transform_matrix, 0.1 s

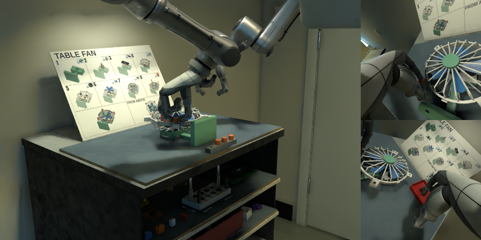R 647 -196 113, 0 1 -100, 79 61 1, 22, tips 15 24 122, 17 78 123, 7 47 80, -11 44 71. L 557 29 80, 0 0 -100, -61 -79 -1, 2, tips 17 -37 122, 19 -63 124, 7 -48 72, -10 -45 64. Camera -245 675 346, 75 -62 -25, -64 -77 -2
right matrix: -0.611 0.791 0.003 0.647 0.791 0.611 0.006 -0.196 0.003 0.006 -1.000 0.113; gripper: 0.022; thumb: 0.015 0.024 0.122; index: 0.017 0.078 0.123; middle: 0.007 0.047 0.080; ring: -0.011 0.044 0.071
left matrix: 0.792 -0.610 0.005 0.557 -0.610 -0.792 0.004 0.029 0.001 -0.006 -1.000 0.080; gripper: 0.002; thumb: 0.017 -0.037 0.122; index: 0.019 -0.063 0.124; middle: 0.007 -0.048 0.072; ring: -0.010 -0.045 0.064

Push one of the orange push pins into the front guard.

right gripper: 0.023; middle: 0.007 0.047 0.079
left matrix: 0.793 -0.610 0.005 0.557 -0.610 -0.793 0.005 0.029 0.001 -0.007 -1.000 0.078; gripper: 0.000; thumb: 0.018 -0.046 0.119; index: 0.020 -0.054 0.120; middle: 0.007 -0.048 0.070; ring: -0.011 -0.045 0.063
